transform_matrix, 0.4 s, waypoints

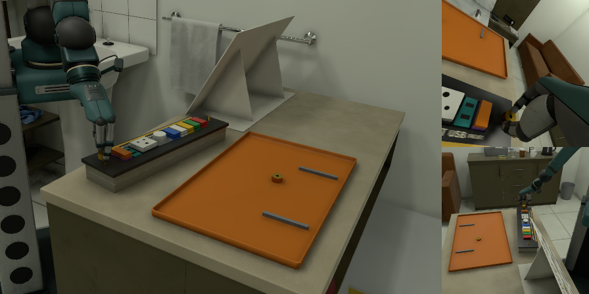R 84 -471 76, 0 0 -100, 2 -100 0, 8, tips 16 30 124, 16 63 125, 6 44 63. Base. Camera -97 -1274 475, 44 79 -43, 89 -46 6
matrix: 1.000 0.019 0.000 0.084 0.019 -1.000 -0.002 -0.471 -0.001 0.002 -1.000 0.076; gripper: 0.008; thumb: 0.016 0.030 0.124; index: 0.016 0.063 0.125; middle: 0.006 0.044 0.063
base: 0.000 0.000 0.000

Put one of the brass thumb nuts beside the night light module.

matrix: 1.000 0.019 0.000 0.084 0.019 -1.000 -0.003 -0.471 0.000 0.003 -1.000 0.074; gripper: 0.000; thumb: 0.017 0.043 0.120; index: 0.017 0.051 0.122; middle: 0.006 0.045 0.063
